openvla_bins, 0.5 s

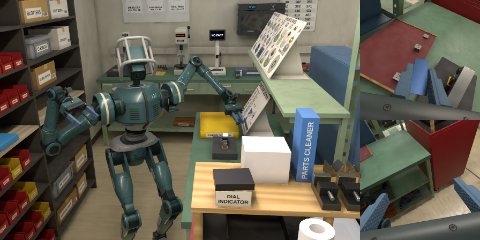R -426 -2 1572, 78 60 -18, -44 31 -84, 110. L 354 5 2027, 29 74 -61, -95 13 -29, 24. Base. Camera 887, -2 -94 -35

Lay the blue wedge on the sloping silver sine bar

128 128 128 128 128 128 255 128 128 128 128 128 128 0 123 130 131
